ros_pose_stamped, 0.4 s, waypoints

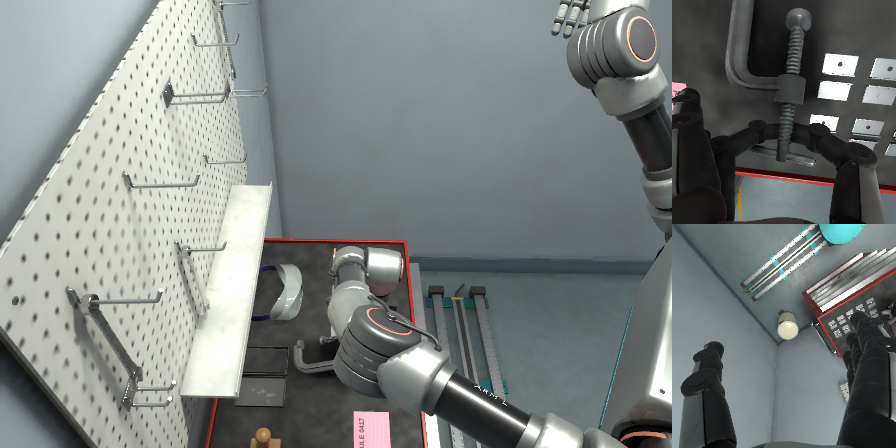R 426 -550 637, 0 0 -100, 0 100 0, 126, tips 0 -75 145, 23 74 147, 0 74 147, -23 74 147. L 583 18 59, 8 14 -99, 52 -85 -8, 0, tips 0 10 128, 23 -87 141, 0 -2 129, -23 -87 140. Base. Camera 288 608 1088, 37 -60 -71, -85 -53 0
right_pose: {position: {x: 0.4255, y: -0.5501, z: 0.6374}, orientation: {x: 0.000, y: 1.000, z: -0.001, w: 0.000}}
right_gripper: {position: 0.1261}
right_thumb: {thumb_x: 0.0000, thumb_y: -0.0753, thumb_z: 0.1451}
right_index: {index_x: 0.0230, index_y: 0.0736, index_z: 0.1467}
right_middle: {middle_x: 0.0000, middle_y: 0.0736, middle_z: 0.1467}
right_ring: {ring_x: -0.0230, ring_y: 0.0736, ring_z: 0.1467}
left_pose: {position: {x: 0.5832, y: 0.0180, z: 0.0586}, orientation: {x: -0.960, y: -0.268, z: -0.055, w: 0.057}}
left_gripper: {position: 0.0000}
left_thumb: {thumb_x: 0.0000, thumb_y: 0.0104, thumb_z: 0.1279}
left_index: {index_x: 0.0230, index_y: -0.0875, index_z: 0.1410}
left_middle: {middle_x: 0.0000, middle_y: -0.0023, middle_z: 0.1293}
left_ring: {ring_x: -0.0230, ring_y: -0.0867, ring_z: 0.1402}
base: {forward: 0.0000, left: 0.0000, turn_left: 0.000}

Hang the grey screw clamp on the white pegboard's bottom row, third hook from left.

right_pose: {position: {x: 0.4246, y: -0.5504, z: 0.6372}, orientation: {x: 0.000, y: 1.000, z: 0.000, w: 0.000}}
left_pose: {position: {x: 0.6164, y: 0.0543, z: 0.1342}, orientation: {x: -0.952, y: -0.262, z: -0.135, w: 0.081}}
left_thumb: {thumb_x: 0.0000, thumb_y: -0.0008, thumb_z: 0.1203}
left_index: {index_x: 0.0230, index_y: -0.0890, index_z: 0.1397}
left_middle: {middle_x: 0.0000, middle_y: 0.0146, middle_z: 0.1155}
left_ring: {ring_x: -0.0230, ring_y: -0.0790, ring_z: 0.1444}
